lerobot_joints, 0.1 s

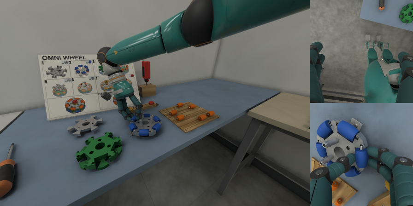R joints 81 37 -80 56 -86 97 -167, 500 -223 38, -36 -14 -92, 86 33 -39, 17, tips 0 -17 145, 12 17 147, -12 17 147. L joints 128 79 -78 102 -54 109 -33, 361 239 453, 0 0 -100, 0 -100 0, 126, tips 0 75 145, 12 -74 147, -12 -74 147. Torso joints 483. Base. Head -40 26. Camera 178 -59 270, 69 -58 -43, -64 -77 0
{"right_j1.pos": 81.2, "right_j2.pos": 37.3, "right_j3.pos": -79.5, "right_j4.pos": 55.9, "right_j5.pos": -86.3, "right_j6.pos": 97.2, "right_j7.pos": -166.6, "right_grip.pos": 14, "right_thumb_x.pos": 0.0, "right_thumb_y.pos": -17.5, "right_thumb_z.pos": 145.4, "right_index_x.pos": 11.5, "right_index_y.pos": 17.0, "right_index_z.pos": 146.6, "right_middle_x.pos": -11.5, "right_middle_y.pos": 16.6, "right_middle_z.pos": 146.7, "left_j1.pos": 127.6, "left_j2.pos": 78.7, "left_j3.pos": -78.4, "left_j4.pos": 101.9, "left_j5.pos": -53.8, "left_j6.pos": 108.9, "left_j7.pos": -33.3, "left_grip.pos": 100, "left_thumb_x.pos": 0.0, "left_thumb_y.pos": 75.1, "left_thumb_z.pos": 145.4, "left_index_x.pos": 11.5, "left_index_y.pos": -74.1, "left_index_z.pos": 146.5, "left_middle_x.pos": -11.5, "left_middle_y.pos": -74.1, "left_middle_z.pos": 146.5, "t1.pos": 482.6, "forward.pos": 0.0, "left.pos": 0.0, "turn_left.pos": 0.0, "pan.pos": -40.0, "tilt.pos": 25.7}

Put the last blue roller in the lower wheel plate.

{"right_j1.pos": 81.0, "right_j2.pos": 37.1, "right_j3.pos": -79.4, "right_j4.pos": 55.2, "right_j5.pos": -86.0, "right_j6.pos": 97.2, "right_j7.pos": -167.4, "right_grip.pos": 2, "right_thumb_x.pos": 0.0, "right_thumb_y.pos": -5.9, "right_thumb_z.pos": 141.2, "right_index_x.pos": 11.5, "right_index_y.pos": 8.6, "right_index_z.pos": 143.9, "right_middle_x.pos": -11.5, "right_middle_y.pos": 7.1, "right_middle_z.pos": 143.3, "left_j1.pos": 127.6, "left_j2.pos": 78.7, "left_j3.pos": -78.4, "left_j4.pos": 101.9, "left_j5.pos": -53.8, "left_j6.pos": 108.9, "left_j7.pos": -33.3, "left_grip.pos": 100, "left_thumb_x.pos": 0.0, "left_thumb_y.pos": 75.1, "left_thumb_z.pos": 145.4, "left_index_x.pos": 11.5, "left_index_y.pos": -74.1, "left_index_z.pos": 146.5, "left_middle_x.pos": -11.5, "left_middle_y.pos": -74.1, "left_middle_z.pos": 146.5, "t1.pos": 482.6, "forward.pos": 0.0, "left.pos": -0.1, "turn_left.pos": 0.0, "pan.pos": -40.0, "tilt.pos": 25.7}
